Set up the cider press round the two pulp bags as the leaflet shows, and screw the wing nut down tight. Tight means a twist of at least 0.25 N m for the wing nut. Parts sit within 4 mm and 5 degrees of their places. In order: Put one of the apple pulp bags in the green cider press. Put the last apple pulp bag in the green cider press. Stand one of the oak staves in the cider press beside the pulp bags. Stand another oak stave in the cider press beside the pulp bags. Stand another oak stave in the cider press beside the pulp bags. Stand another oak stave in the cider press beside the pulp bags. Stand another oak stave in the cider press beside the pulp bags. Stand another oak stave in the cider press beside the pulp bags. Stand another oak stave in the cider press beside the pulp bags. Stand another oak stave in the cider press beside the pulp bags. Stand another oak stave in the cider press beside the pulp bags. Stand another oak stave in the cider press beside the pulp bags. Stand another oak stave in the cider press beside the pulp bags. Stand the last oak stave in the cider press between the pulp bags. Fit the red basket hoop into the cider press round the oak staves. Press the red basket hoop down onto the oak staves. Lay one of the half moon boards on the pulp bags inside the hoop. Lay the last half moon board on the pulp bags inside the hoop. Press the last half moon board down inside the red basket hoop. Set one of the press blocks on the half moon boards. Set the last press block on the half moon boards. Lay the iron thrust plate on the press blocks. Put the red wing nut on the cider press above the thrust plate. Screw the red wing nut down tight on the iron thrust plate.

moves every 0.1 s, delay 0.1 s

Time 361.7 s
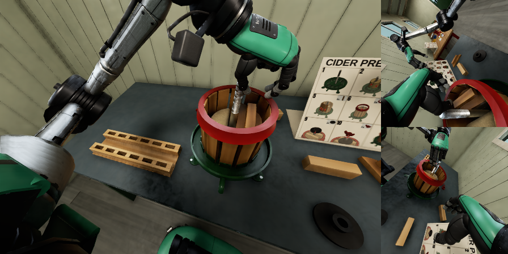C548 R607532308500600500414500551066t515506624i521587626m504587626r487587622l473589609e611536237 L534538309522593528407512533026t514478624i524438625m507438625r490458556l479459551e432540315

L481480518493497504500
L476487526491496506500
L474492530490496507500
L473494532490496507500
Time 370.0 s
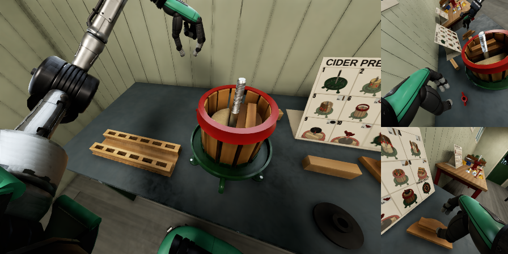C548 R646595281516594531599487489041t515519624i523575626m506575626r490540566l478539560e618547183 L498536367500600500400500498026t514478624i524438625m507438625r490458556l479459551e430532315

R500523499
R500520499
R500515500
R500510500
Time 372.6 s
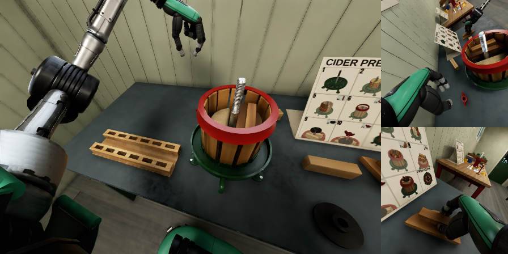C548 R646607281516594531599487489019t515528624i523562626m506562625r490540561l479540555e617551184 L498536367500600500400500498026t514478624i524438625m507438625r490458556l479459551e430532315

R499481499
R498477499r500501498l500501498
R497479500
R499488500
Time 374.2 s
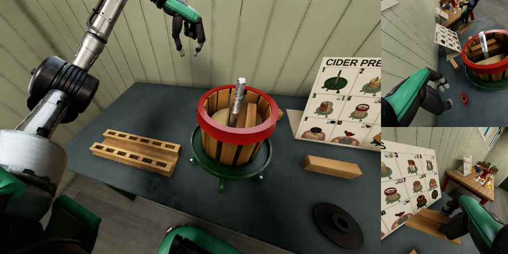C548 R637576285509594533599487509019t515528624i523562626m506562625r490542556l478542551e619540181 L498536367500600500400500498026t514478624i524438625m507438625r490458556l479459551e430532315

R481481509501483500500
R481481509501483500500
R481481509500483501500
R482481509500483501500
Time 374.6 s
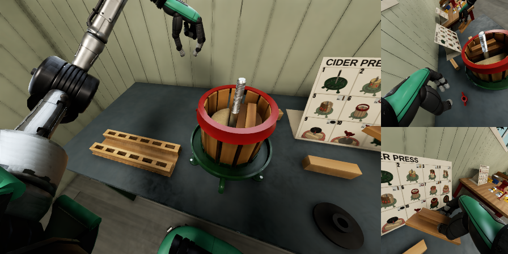C548 R628568289501594535593486534019t515528624i523562626m506562625r490542556l478542551e619535179 L498537367500600500400500498026t514478624i524438625m507438625r490458556l479459551e430532315

R483481509501483500500
R482482509500483500500
R481481510500483500500
R481481511501483501500
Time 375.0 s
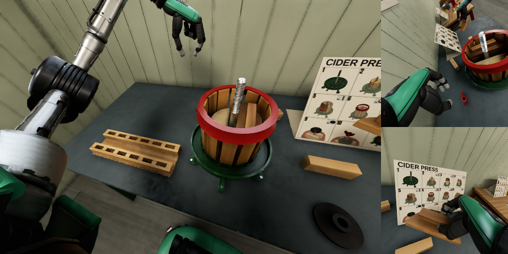C548 R620560293492594534581487557019t515528624i523562626m506562625r490542556l478542551e619534179 L498536367500600500400500498026t514478624i524438625m507438625r490458556l479459551e430532315

R481482510500483501500
R481481509500483500500e502511513
R480481509500483500500
R480481510500483500500
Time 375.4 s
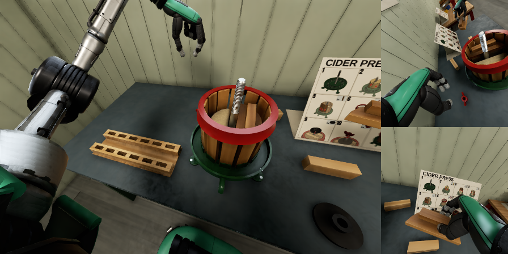C548 R612553298483594530564487576019t515528624i523562626m506562625r490542556l478542551e620539184 L498537367499600500400500498026t514478624i524438625m507438625r490458556l479459551e430532315

R481482510500483501500
R482481510501483501500
R482482510501483500500
R480482510500483500500
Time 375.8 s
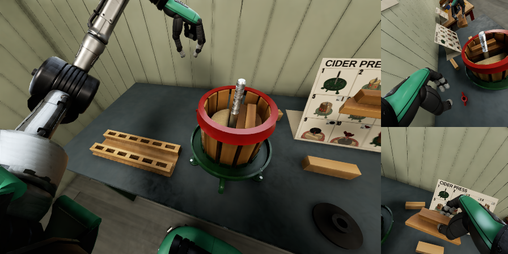C548 R603545302475594525542487590019t515528624i523562626m506562625r490542556l478542551e620546194 L498537368499600500400499498026t514478624i524438625m507438625r490458556l479459551e430532315

R479483510500483500500
R477484510500483500500
R474486509500483501500
R471487509501483501500
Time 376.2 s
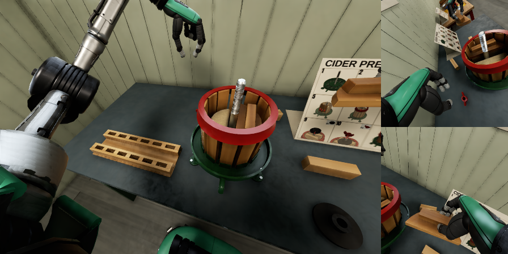C548 R593538306470594517518487598019t515528624i523562626m506562625r490542556l478542551e620548207 L498537368499600500400499498026t514478624i524438625m507438625r490458556l479459551e430532315

R468489509501483500500
R467489509500484500500
R468490509500484500500
R469490508500483500500
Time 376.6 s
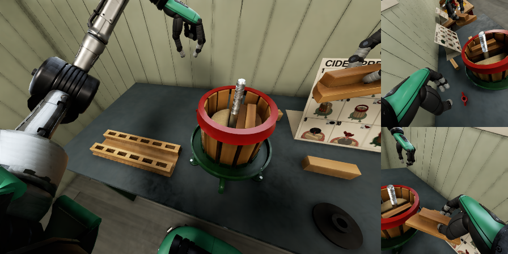C548 R579534310466594509492487599019t515528624i523562626m506562625r490542556l478542551e617549220 L498537368499600500400499498026t514478624i524438625m507438625r490458556l479459551e430532315

R470490508500483501500
R470490508500483501500
R469490508501483500500
R468490508501483500500
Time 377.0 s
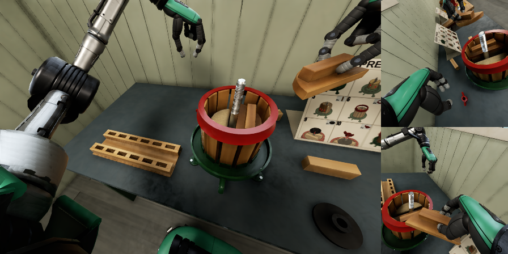C548 R566530314465594500467487593019t515528624i523562626m506562625r490542556l478542551e612547233 L498537368499600500400499498026t514478624i524438625m507438625r490458556l479459551e430532315

R468490508500484500500
R469490507500484500500
R469491508500483500500
R468491508500483501500
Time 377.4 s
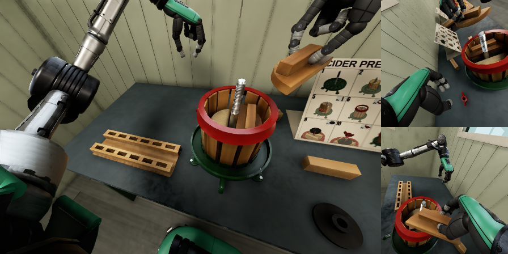C548 R552526317466594491444487582019t515528624i523562626m506562625r490542556l478542551e605544246 L498537368499600500400499498026t514478624i524438625m507438625r490458556l479459551e430532315

R467492508500484501500
R465492509500484500500
R464493509501483500500
R460496509501483500500e474481519
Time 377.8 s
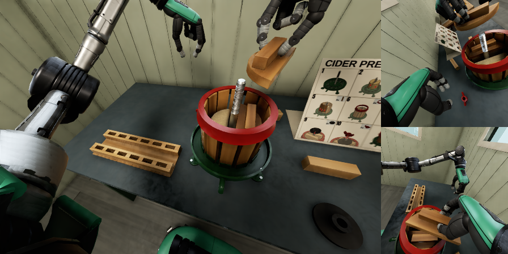C548 R538522321469594483425487565019t515528624i523562626m506562625r490542556l478542551e594539257 L498537368499600500400499498026t514478624i524438625m507438625r490458556l479459551e430532315

R458499508500483500500e478476515
R460502507500485500500e477478513
R465506507500487501500
R475511504501490501500
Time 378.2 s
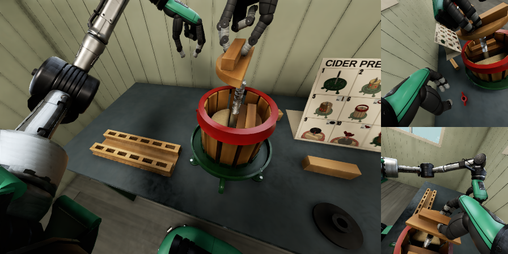C548 R521523325475594476411487545019t515528624i523562626m506562625r490542556l478542551e583530265 L498537368499600500400499498026t514478624i524438625m507438625r490458556l479459551e430532315

R485521502500494500500
R495525501
R502528499
R504529498e511519495
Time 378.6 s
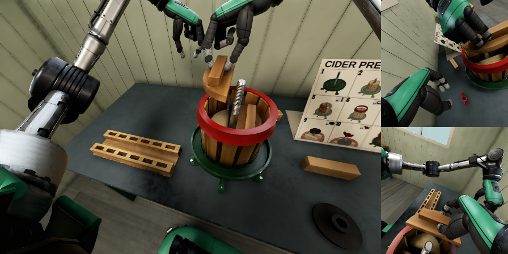C548 R515533326476594474408487537019t515528624i523562626m506562625r490542556l478542551e578533267 L498537368500600500400500498026t514478624i524438625m507438625r490458556l479459551e430532315

R502527498
R501520499
R501513499
R501506499
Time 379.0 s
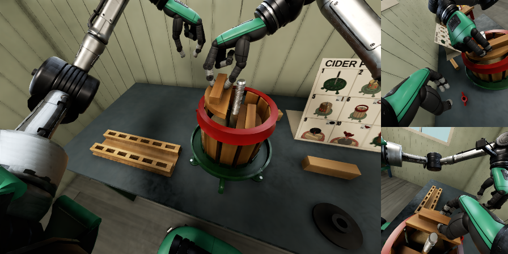C548 R516543325476594474408487537019t515528624i523562626m506562625r490542556l478542551e581541265 L498537368500600500400500498026t514478624i524438625m507438625r490458556l479459551e430532315

R501501499500499500500
R500499499
hold
hold
R501502500499500500500
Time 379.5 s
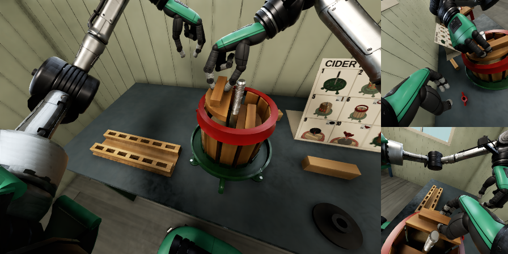C548 R516544325476594474408487537019t515528624i523562626m506562625r490542556l478542551e581542265 L498537368500600500400500498026t514478624i524438625m507438625r490458556l479459551e430532315

R501504500498499499500
R502505500
R502504501499499500500
R501504500
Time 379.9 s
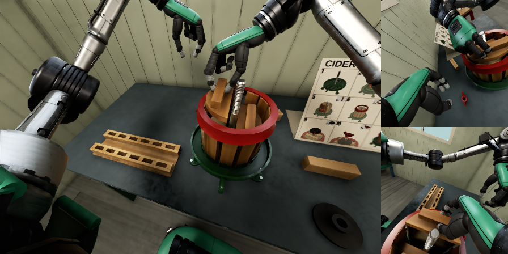C548 R517546325477593472407488536019t515528624i523562626m506562625r490542556l478542551e581542265 L498537368500600500400500498026t514478624i524438625m507438625r490458556l479459551e430532315

R500504500
R500505500
R500505500
R500504499
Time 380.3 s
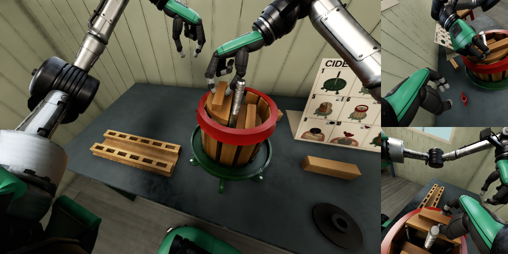C548 R517548325477593471407488536019t515528624i523562626m506562625r490542556l478542551e581543265 L498537368500600500400500498026t514478624i524438625m507438625r490458556l479459551e430532315

R500504499
R500505499
R500505499
R501504499
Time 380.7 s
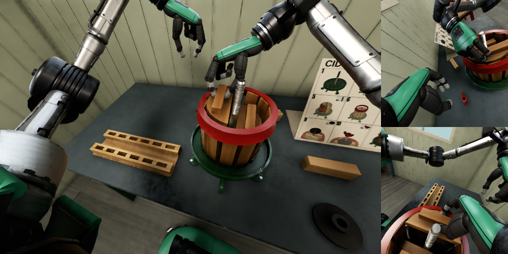C548 R517551325477593471407488536019t515528624i523562626m506562625r490542556l478542551e581545264 L498537368500600500400500498026t514478624i524438625m507438625r490458556l479459551e430532315

R501504499
R501505499
R500505499
R500505500
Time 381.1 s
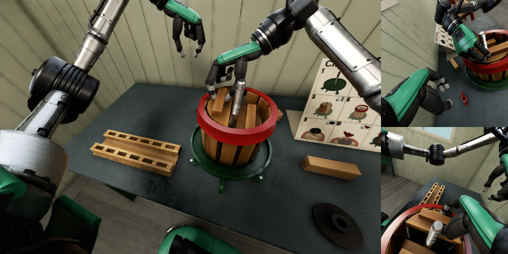C548 R517553325477593471407488536019t515528624i523562626m506562625r490542556l478542551e582546264 L498537368500600500400500498026t514478624i524438625m507438625r490458556l479459551e430532315

R500504500
R500504500
R500505499
R500505499
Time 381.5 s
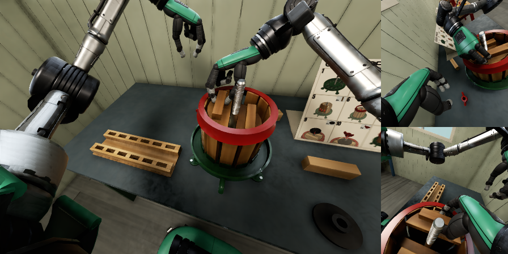C548 R517555325477593471407488536019t515528624i523562626m506562625r490542556l478542551e582548263 L498537368500600500400500498026t514478624i524438625m507438625r490458556l479459551e430532315

R500505499
R500504499
R500504499
R501505500
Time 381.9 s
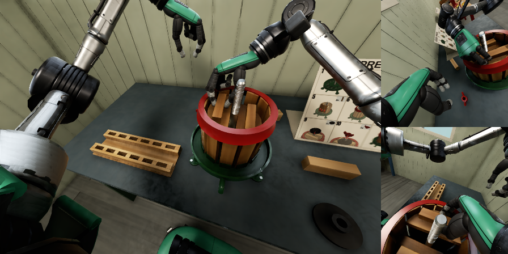C548 R517558325477593471407488536019t515528624i523562626m506562625r490542556l478542551e582549263 L498537368500600500400500498026t514478624i524438625m507438625r490458556l479459551e430532315

R501505500
R500503500
hold
hold
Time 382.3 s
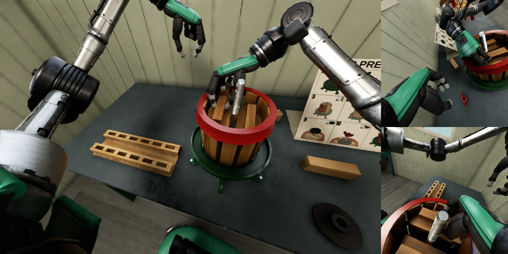C548 R518559325477593471407488536019t515528624i523562626m506562625r490542556l478542551e583550262 L498537368500600500400500498026t514478624i524438625m507438625r490458556l479459551e430532315

Rt500500499i500499500m500499500l501500500
R500500500t499488500i500499500m500499500
Ri500499500m500499500
Rt498487499
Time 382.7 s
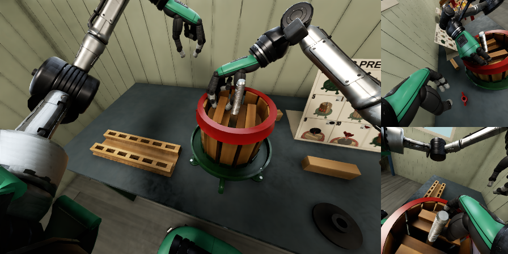C548 R518560325477593471407488536024t514522624i523561626m506561625r490542556l478542551e583550262 L498537368500600500400500498026t514478624i524438625m507438625r490458556l479459551e430532315

Rt500498500i500501500m500501500
Rt501505500
Rt502510501
hold
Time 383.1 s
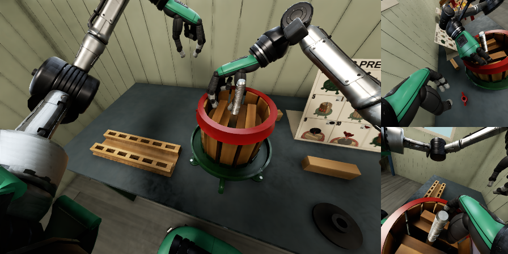C548 R518560325477593471407488536025t514521624i523562626m506561625r490542556l478542551e583550262 L498537368500600500400500498026t514478624i524438625m507438625r490458556l479459551e430532315

Rt500502500
Rt500498500
hold
hold
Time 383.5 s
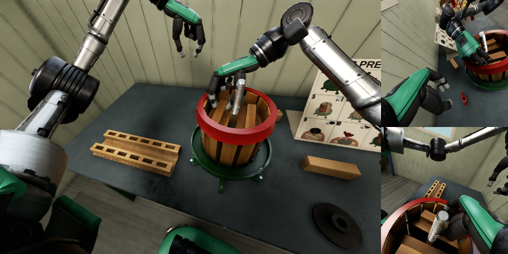C548 R518560325477593471407488536024t514523624i523562626m506561625r490542556l478542551e583550262 L498537368500600500400500498026t514478624i524438625m507438625r490458556l479459551e430532315

R500499500
R500497500
R500494500
R501492500e502493501
R500488500
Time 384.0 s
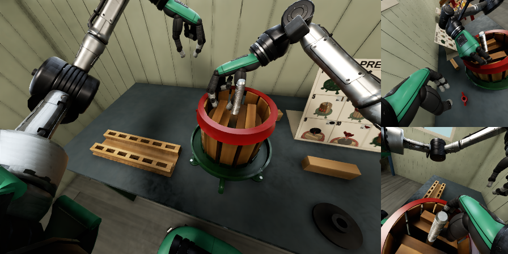C548 R518558325477593471407488536024t514522624i523562626m506561625r490542556l478542551e583550262 L498537368500600500400500498026t514478624i524438625m507438625r490458556l479459551e430532315

R499486500t500499500
R495484499501500500500
R490485499503499499500
R484488497507499497500
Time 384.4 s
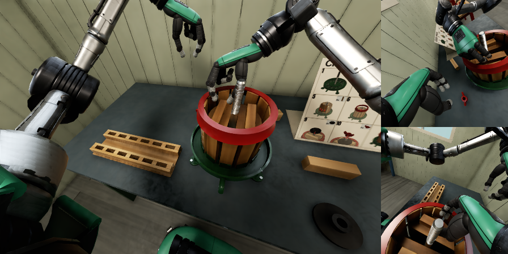C548 R517553325477593472407488536025t514522624i523562626m506561625r490542556l478542551e582546264 L498537368500600500400500498026t514478624i524438625m507438625r490458556l479459551e430532315

R480492496510499495500
R484494496508499495500
R489496497506499497500
R494498499
